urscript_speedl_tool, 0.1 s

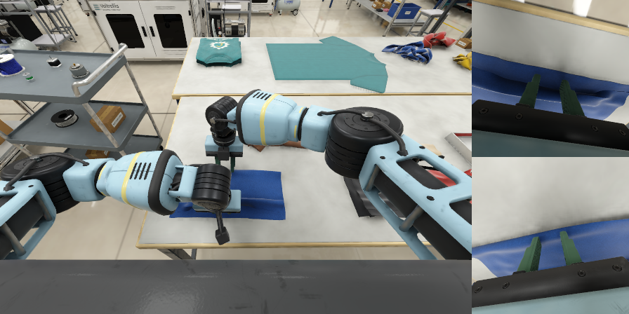R -34 515 354, 0 99 -16, 100 0 -3, 34. L -42 518 209, 2 98 18, -100 1 3, 35. Base. Head 0 52. Camera 1360, 0 79 62, 100 0 0

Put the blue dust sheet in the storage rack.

speedl(in_tool([0.000, 0.000, 0.000, 0.00, 0.00, 0.00]), a=5) # right
rq_move(176) # right
speedl(in_tool([0.000, 0.000, 0.000, 0.00, 0.00, 0.00]), a=5) # left
rq_move(174) # left
set_base([0.000, 0.000, 0.00])
set_head([0.00, 0.00])
